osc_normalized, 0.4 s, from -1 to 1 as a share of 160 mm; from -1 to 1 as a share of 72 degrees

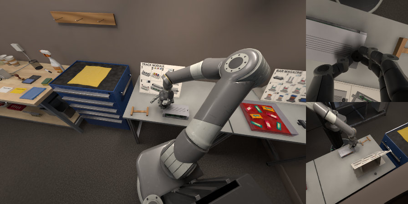R 486 -150 84, 0 0 -100, 30 96 0, 17, tips 0 -21 175, 30 12 176, 0 19 178, -30 116 164. Base. Camera 12 130 788, 59 -21 -78, -34 -94 0

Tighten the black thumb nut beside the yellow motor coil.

[-0.025, -0.034, -0.003, 0.000, 0.000, -0.646, 0.98, 0.000, 0.000, 0.000, 0.000, 0.000, 0.000, 0.000, -0.011, -0.002, 0.000, -0.061, 0.039, 0.000, 0.000, 0.000]
